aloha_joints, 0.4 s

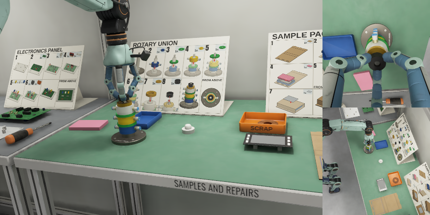R joints 3 23 75 1 71 -148, 538 -28 142, 0 0 -100, -82 57 0, 24, tips 0 -18 145, 18 11 146, -17 12 146. Torso joints 193. Camera -226 -483 352, 88 39 -28, 38 -92 -9
[0.052, 0.400, 1.318, 0.009, 1.242, -2.588, 0.17, 0.000, -0.018, 0.145, 0.018, 0.011, 0.146, -0.017, 0.012, 0.146, 0.193]

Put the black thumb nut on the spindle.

[0.051, 0.401, 1.321, 0.010, 1.237, -2.262, 0.07, 0.000, 0.006, 0.131, -0.014, -0.004, 0.125, 0.014, -0.007, 0.123, 0.193]
